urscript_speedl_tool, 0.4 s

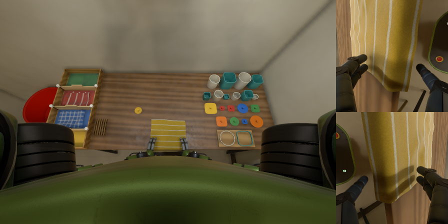R 100 982 119, -17 72 68, 1 -69 73, 103, tips 0 -61 146, 12 59 147, -12 60 147. L -99 983 120, 18 72 67, 0 68 -73, 103, tips 0 61 145, 12 -59 147, -12 -59 147. Base. Head 0 69. Camera 963, 0 93 36, 100 0 0

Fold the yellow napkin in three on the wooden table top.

speedl(in_tool([0.002, 0.002, -0.012, -0.06, -0.02, -0.03]), a=5) # right
rq_move(46) # right
set_thumb([0.000, 0.000, 0.000]) # right
set_index([0.000, 0.000, 0.000]) # right
set_middle([0.000, 0.000, 0.000]) # right
speedl(in_tool([0.002, -0.002, -0.012, 0.09, 0.00, 0.02]), a=5) # left
rq_move(45) # left
set_thumb([0.000, 0.000, 0.000]) # left
set_index([0.000, 0.000, 0.000]) # left
set_middle([0.000, 0.000, 0.000]) # left
set_base([0.000, 0.000, 0.000])
set_head([0.00, 0.00])
